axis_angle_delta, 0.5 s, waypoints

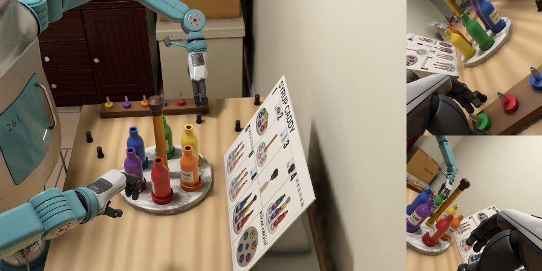R 422 -148 193, 16 38 -91, 38 83 41, 30, tips 15 24 124, 24 69 125, 6 69 125. L 434 441 46, 4 -2 -100, -38 92 -4, 42, tips 15 -19 124, 24 -75 125, 6 -76 125. Base. Camera 789 -874 1026, -20 74 -64, 97 23 -4

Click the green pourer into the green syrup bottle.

right position: 0.0 0.0 0.0; thumb: 0.0 0.0 0.0; index: 0.0 -0.1 0.0; middle: 0.0 -0.1 0.0
left position: 0.0 0.0 -0.8; rotation: 0.67 -0.56 -0.48 0.1; gripper: 3.7; thumb: 0.0 -0.5 0.0; index: 0.0 0.2 0.0; middle: 0.0 0.2 0.0
base: 0.0 0.0 0.0
